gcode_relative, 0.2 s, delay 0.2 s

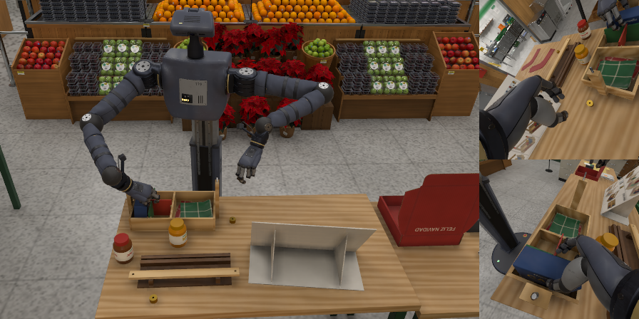R 466 -141 116, -39 -16 -91, -16 98 -10, 67, tips 16 7 124, 23 83 125, 6 94 126, -10 40 64, -22 39 58. L 401 272 228, 0 0 -100, -90 43 0, 26, tips 15 -26 125, 24 -67 126, 6 -67 126, -10 -40 66, -21 -39 60. Base. Camera 1760 414 1231, -82 -10 -56, -14 99 2

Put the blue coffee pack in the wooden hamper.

T1 G91 G1 X0.1 Y-0.3 Z12.4 A0.0 B0.0 C0.0 S56.7
T1 M100 (thumb) -0.4 1.0 0.0
T1 M100 (middle) 0.4 -1.7 -0.5
T1 M100 (ring) 0.0 0.0 1.0
T2 G91 G1 X0.0 Y0.0 Z0.0 A0.0 B0.0 C0.0 S25.6
